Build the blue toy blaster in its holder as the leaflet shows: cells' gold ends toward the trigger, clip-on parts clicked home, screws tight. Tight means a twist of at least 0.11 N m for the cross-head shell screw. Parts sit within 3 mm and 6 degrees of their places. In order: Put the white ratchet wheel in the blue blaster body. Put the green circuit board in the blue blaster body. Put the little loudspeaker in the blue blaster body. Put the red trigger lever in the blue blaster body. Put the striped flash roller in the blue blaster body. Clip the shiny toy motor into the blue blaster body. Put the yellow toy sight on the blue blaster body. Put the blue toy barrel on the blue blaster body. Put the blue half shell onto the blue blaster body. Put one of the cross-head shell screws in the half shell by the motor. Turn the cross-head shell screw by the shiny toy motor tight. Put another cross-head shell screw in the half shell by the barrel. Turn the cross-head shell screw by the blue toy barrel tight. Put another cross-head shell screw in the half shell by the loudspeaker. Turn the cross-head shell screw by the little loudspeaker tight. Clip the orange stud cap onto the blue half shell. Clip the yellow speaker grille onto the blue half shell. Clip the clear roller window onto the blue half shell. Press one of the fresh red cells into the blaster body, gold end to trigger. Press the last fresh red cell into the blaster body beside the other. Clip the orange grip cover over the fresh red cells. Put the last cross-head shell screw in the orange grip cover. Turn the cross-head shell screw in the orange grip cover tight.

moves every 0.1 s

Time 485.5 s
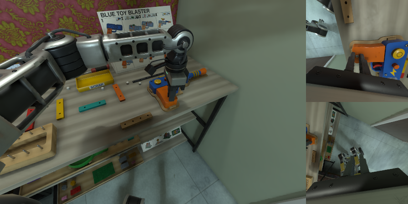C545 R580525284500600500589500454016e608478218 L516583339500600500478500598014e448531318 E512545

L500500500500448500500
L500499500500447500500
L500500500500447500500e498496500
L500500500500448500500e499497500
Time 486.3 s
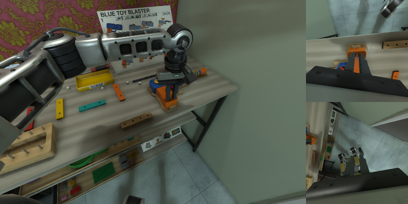C545 R580525284500600500589500454016e608478218 L516582339501600500403500475014e447530318 E512545

L500500499500448501500
L500500500500448500500
L500500500500448500500
L500501500500447500500
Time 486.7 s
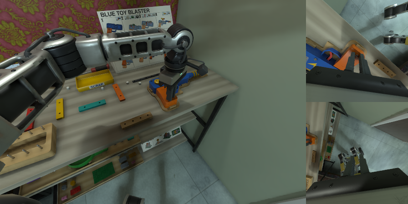C545 R580525284500600500589500454016e608478218 L516582339500600500450500414014e447530318 E512545

L500501500500459500500
L500500500500481500500
hold
hold
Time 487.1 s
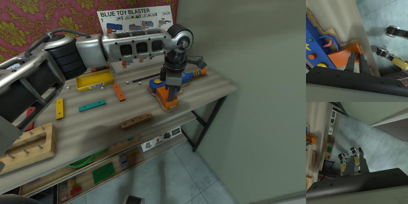C545 R580525284500600500589500454016e608478218 L516582339500600500485500401014e448531318 E512545

L500500501500500500500
hold
L501501501
hold
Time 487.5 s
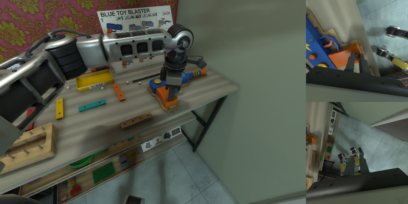C545 R580525284500600500589500454016e608478218 L517583339500600500485500401014e448531318 E512545

L500500500
hold
L500500500500500500496
L500500500
L500500500500500500497
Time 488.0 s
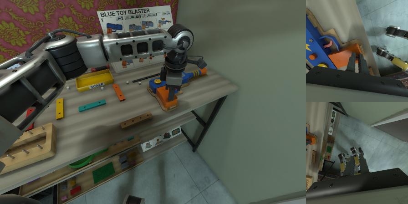C545 R580525284500600500589500454016e608478218 L517583339500600500485500401010e448531318 E512545

hold
hold
hold
L500500500500504500497
L500500500500522500500
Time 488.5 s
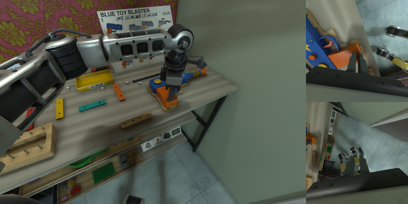C545 R580525284500600500589500454016e608478218 L517583339500600500482500402008e448531318 E512545

L500500500500542500500
L500500500500551500500
L499500500500552500500
L499500500500552500500
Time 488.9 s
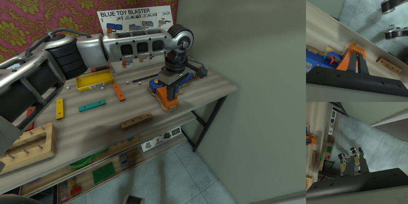C545 R580525284500600500589500454016e608478218 L517583339500600500423500436008e448530318 E512545

L500500500500552500500
L500500501500552500500
L500500501500553500500
L500500501500553500500
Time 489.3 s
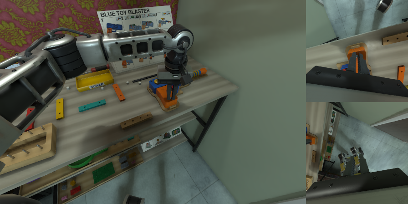C545 R580525284500600500589500454016e608478218 L517583339500600500401500511008e448530318 E512545

L500500501500552500500
L500500500500552500500
L500500500500553500500
L500500500500553500500
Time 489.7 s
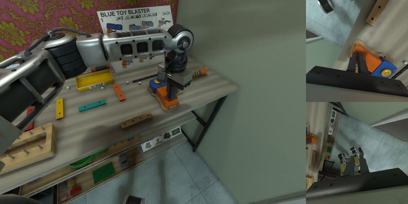C545 R580525284500600500589500454016e608478218 L517583339500600500438500579008e448530318 E512545

L500500500500552500500
L500500500500552500500
L500500500500552500500
L500500500500553500500
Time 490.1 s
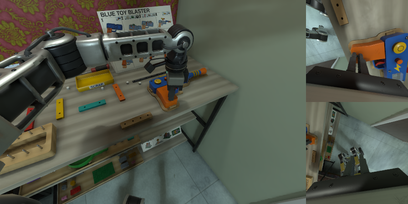C545 R580525284500600500589500454016e608478218 L517583339500600500513500599008e448530318 E512545

L500500500500553500500
L500500500500552500500
L500500500500552500500
L500500499500553500500
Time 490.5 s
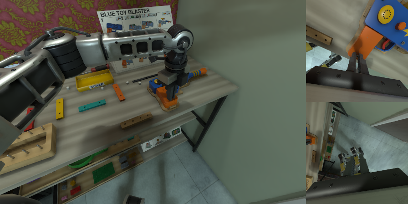C545 R580525284500600500589500454016e608478218 L516583339500600500580500560008e448530318 E512545

L500500499500553500500
L500500500500552500500
L500500500500552500500
L499500500500552500500
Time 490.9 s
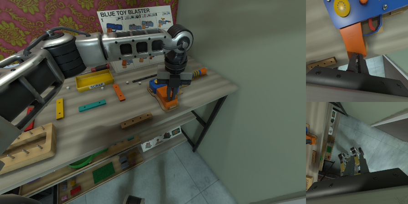C545 R580525284500600500589500454016e608478218 L517583339500600500599500484008e447530318 E512545

L499500500500552500500
L500500500500553500500
L500500499500549501500
L500500499500530501500
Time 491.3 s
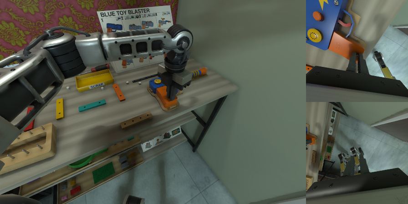C545 R580525284500600500589500454016e608478218 L516583339500600500559500420008e448529318 E512545

L500500500500511500500
hold
hold
L500500499500499500507
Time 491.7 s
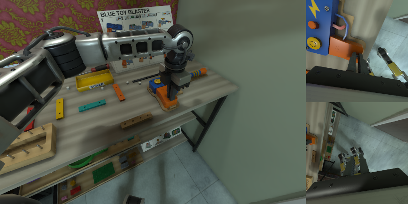C545 R580525284500600500589500454016e608478218 L516583339500600500551500414008e448529318 E512545

hold
hold
hold
hold
hold
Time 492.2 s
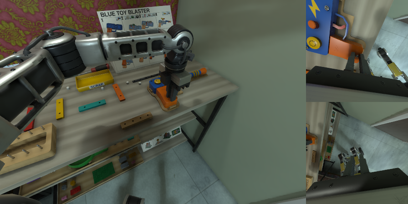C545 R580525284500600500589500454016e608478218 L516583339500600500552500414015e447529318 E512545

hold
hold
L500500501500497500500
L500500501500478500500
L500500500500458500500
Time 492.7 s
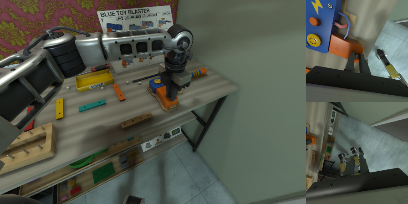C545 R580525284500600500589500454016e608478218 L516583339500600500563500423015e448529318 E512545

L500500500500450500500
L500500500500448500500
L500500500500448500500
L500500500500448500500
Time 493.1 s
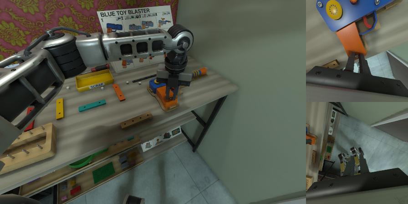C545 R580525284500600500589500454016e608478218 L516583339500600500599500489015e448530318 E512545

L500500500500448500500
L500500500500448500500
L500500500500448499500
L500500500500448499500
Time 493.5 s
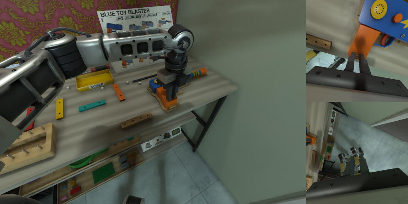C545 R580525284500600500589500454016e608478218 L517583339500600500578500563015e448530318 E512545

L499500500500448500500
L500500500500448500500
L501500500500448500500
L500500500500448500500
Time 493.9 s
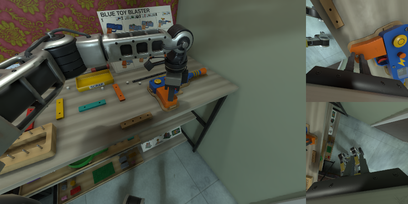C545 R580525284500600500589500454016e608478218 L517583339500600500509500600015e448530318 E512545

L500500500500448500500e500497500
L500500500500447500500
L500500500500447500500
L500501500500448500500
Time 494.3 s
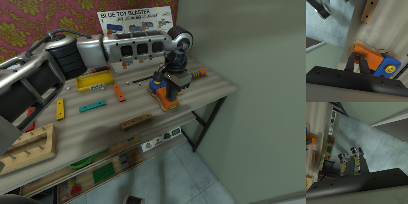C546 R578526284500600500590500456016e608479219 L514584338500600500434500575015e445531316 E512545

L500500500500448500500
L500499500500448500500
L499500500500448500500
L499500500500452500500
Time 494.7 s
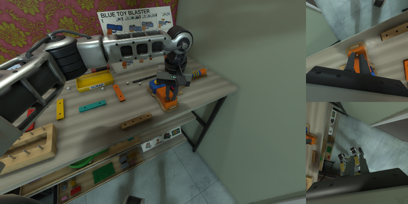C545 R580525284500600500589500454016e609478218 L516584339500600500400500507015e447531318 E512545

L500500500500470500500
hold
hold
L500500500500500500500
hold
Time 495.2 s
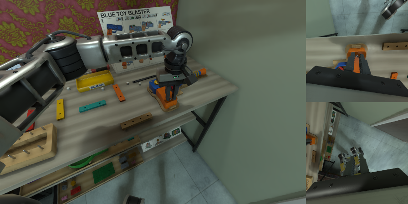C545 R580525284500600500589500454016e609478218 L516584339500600500402500481015e447531318 E512545

L500500501500500500494
hold
L500500500500500500497
hold
L500500500500500500497
hold
